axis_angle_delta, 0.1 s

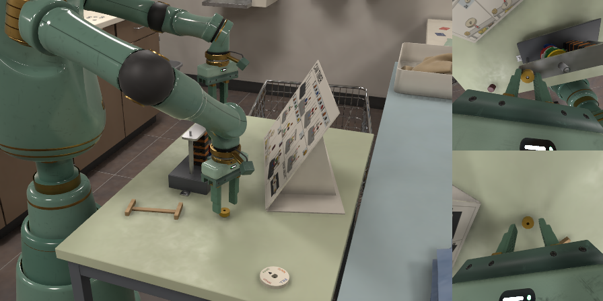R 412 -316 37, 0 0 -100, -83 -55 0, 46. L 464 -3 166, 0 -1 -100, -88 -47 0, 27. Base. Camera 189 -1278 662, 20 87 -44, 97 -23 0

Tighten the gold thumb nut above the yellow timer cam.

right position: 0.0 0.0 0.0
left position: -0.1 0.0 0.0; rotation: 0.00 0.00 -1.00 18.3; gripper: 2.0
base: 0.0 0.0 0.0
